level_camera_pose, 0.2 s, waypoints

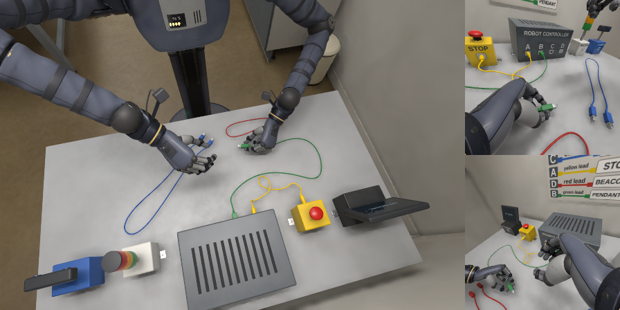R -53 594 255, 62 72 32, 46 0 -89, 26, tips 15 26 124, 21 67 125, 4 68 125, -12 68 122, -28 70 109. L 73 792 366, -69 72 -7, -9 0 100, 2, tips 15 -34 124, 16 -58 126, 7 -44 67, -9 -40 60, -21 -39 55. Base. Camera 826, 2 92 38, 100 -2 0
R487648314562572532546500411026t500500500i500500500m500500500r500500500l500500500 L518698342431572493491500600002t500500500i500500500m500500500r500500500l500500500 B500500500

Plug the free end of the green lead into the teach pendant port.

Rt500499500i500500501l500499500 L518691341431572493491500600000t501496499i500504498m500500499r500500499l500499500
